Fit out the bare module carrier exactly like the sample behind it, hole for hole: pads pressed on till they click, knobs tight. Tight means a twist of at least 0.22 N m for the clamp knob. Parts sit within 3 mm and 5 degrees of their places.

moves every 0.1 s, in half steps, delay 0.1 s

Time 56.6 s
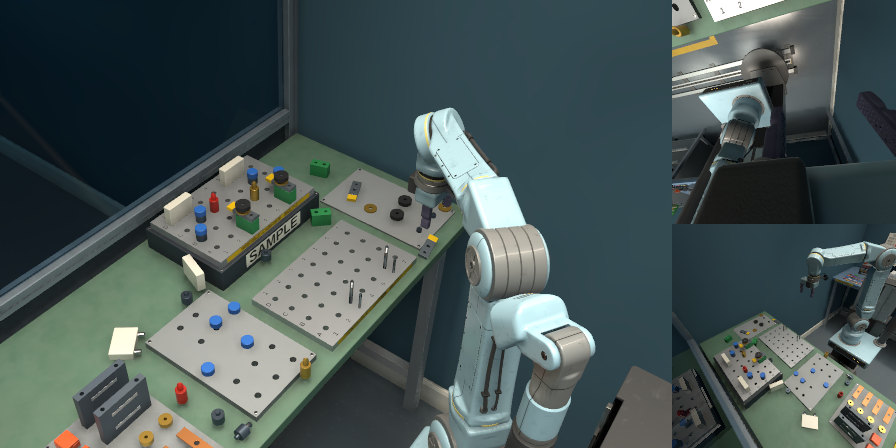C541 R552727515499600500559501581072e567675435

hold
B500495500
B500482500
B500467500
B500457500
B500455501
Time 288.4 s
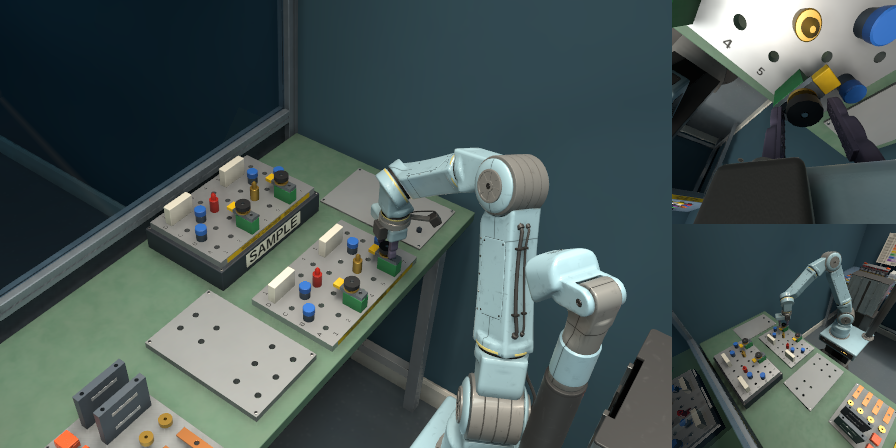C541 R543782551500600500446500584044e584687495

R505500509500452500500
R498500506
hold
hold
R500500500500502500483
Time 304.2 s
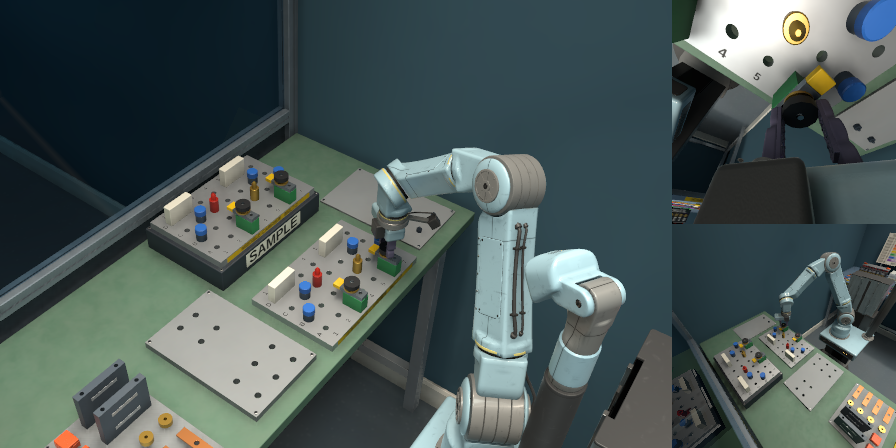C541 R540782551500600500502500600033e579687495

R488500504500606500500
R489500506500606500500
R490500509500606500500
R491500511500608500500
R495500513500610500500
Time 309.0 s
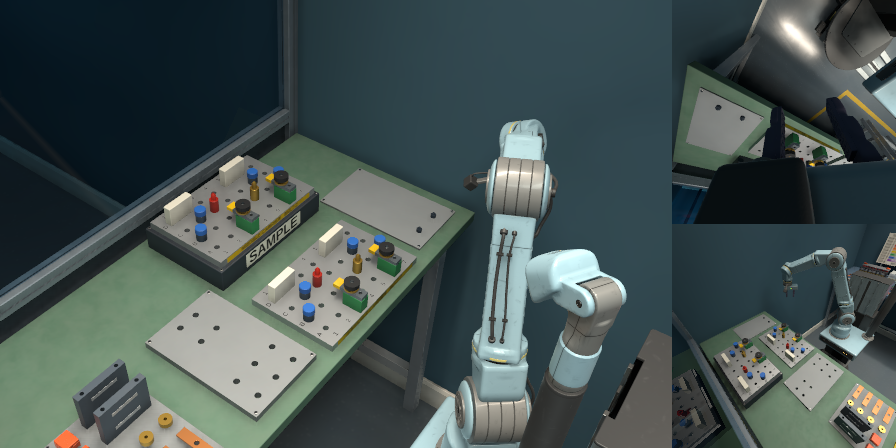C541 R608760562499600500532500405043e585684488

R532492501499478497500
R511496500
hold
hold
hold
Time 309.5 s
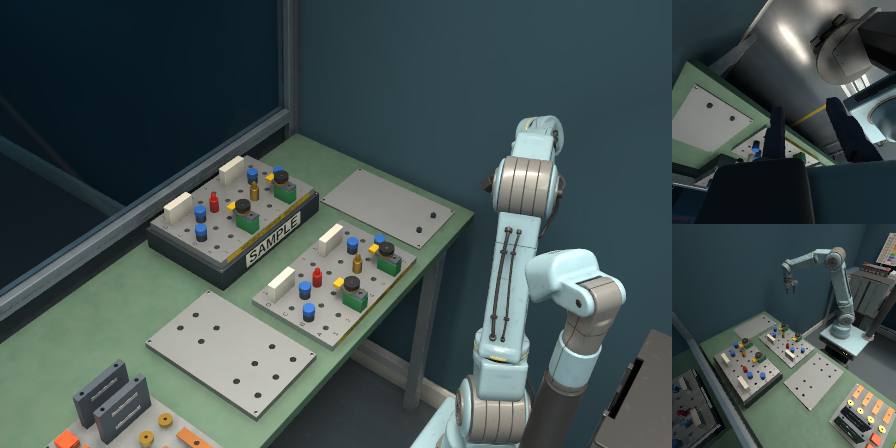C541 R612758562500600500541500409043e586684489

R500500500
hold
hold
hold
hold
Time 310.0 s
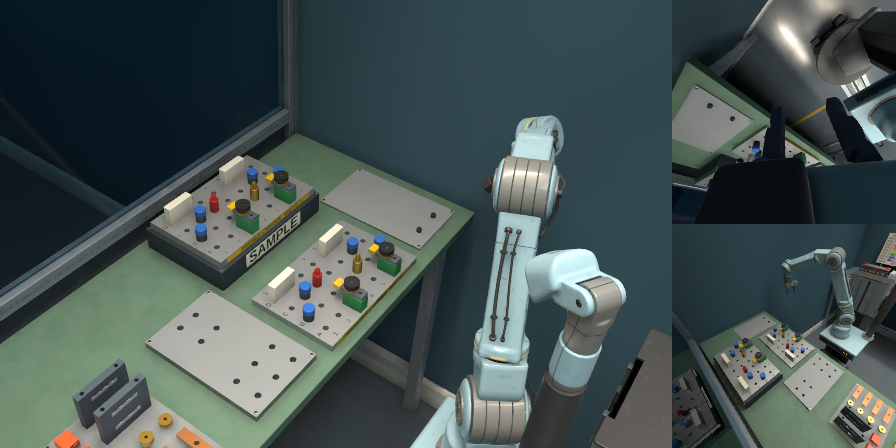C541 R612758562500600500540500409043e586684489

done
